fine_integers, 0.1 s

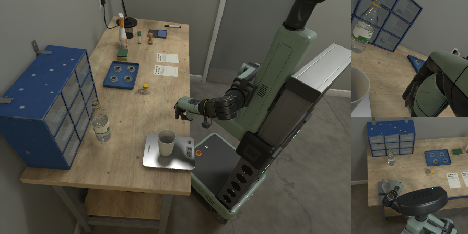R 128 465 140, 32 7 -95, 93 18 32, 0, tips 21 44 80, 18 48 125, 6 44 74, -10 40 66. Camera -266 932 791, 45 -51 -73, -68 -73 10
12784,46511,13963,18574,22450,3843,0,2092,4396,8034,1754,4788,12460,624,4367,7413,-966,4023,6581

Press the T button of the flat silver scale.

8424,45031,9006,17934,22482,4340,0,2086,4387,8027,1753,4765,12432,632,4350,7441,-968,4023,6571
